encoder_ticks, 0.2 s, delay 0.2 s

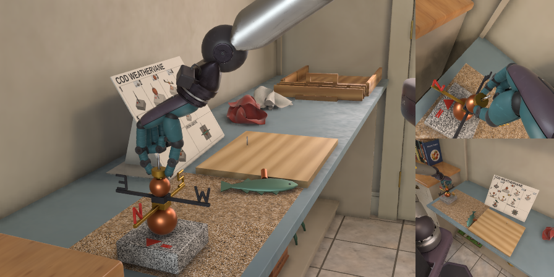R joints -51 56 -47 88 41 19 16, 654 167 967, 4 8 -100, 94 -34 1, 11, tips 17 29 125, 16 66 125, 7 45 69, -10 41 62, -21 40 56. Torso joints 755. Base. Camera 557 988 1257, 1 -96 -28, -100 0 -3
1470,2689,1513,3050,2511,2265,2234,11,17,29,125,16,66,125,7,45,69,-10,41,62,-21,40,56,755,0,0,2048

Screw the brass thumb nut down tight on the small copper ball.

1470,2691,1514,3048,2511,2267,2235,17,7,26,124,24,69,125,7,45,69,-10,41,63,-22,40,56,755,0,0,2048
